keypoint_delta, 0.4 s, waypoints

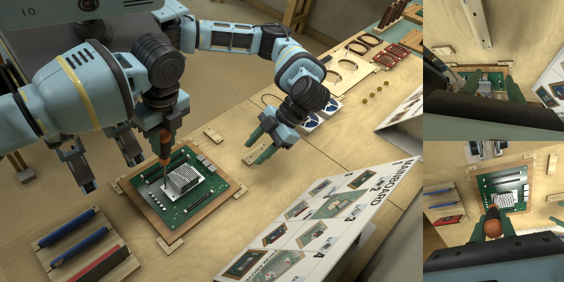R -64 506 430, 1 100 -2, 70 1 71, 29. L 168 628 524, -50 85 -19, 36 0 -93, 53. Base. Camera 721, 6 75 66, 100 -8 0

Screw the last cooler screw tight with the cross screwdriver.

R498500498539500519467500489 L500500500
